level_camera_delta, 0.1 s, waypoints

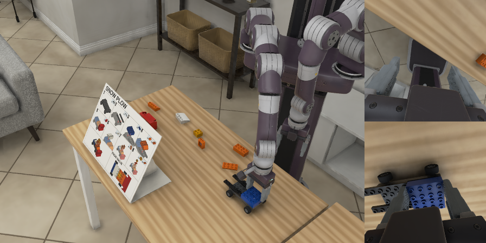R 296 1098 929, 0 100 1, 62 0 -79, 63. L 444 1029 1095, 0 100 0, -87 0 49, 88. Base. Camera 1159, 1 63 77, 100 -1 0

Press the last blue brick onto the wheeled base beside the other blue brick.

R500508504499501500488 L499500500500500500500 B500500500
